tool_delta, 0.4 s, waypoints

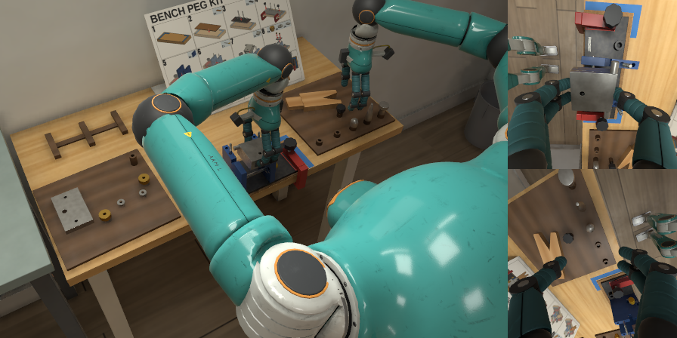R 267 792 949, 1 100 0, 17 0 -98, 76, tips 0 -47 146, 12 46 147, -12 46 147. L 30 804 759, -11 99 -5, -51 -1 86, 55, tips 0 36 145, 12 -35 146, -12 -35 147. Base. Camera 934, 2 75 66, 100 -3 0

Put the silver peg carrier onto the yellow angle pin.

R500500500500500500501t500500500i500500500 L501500507502500500485t500473492i500522495m500522495 B500500500
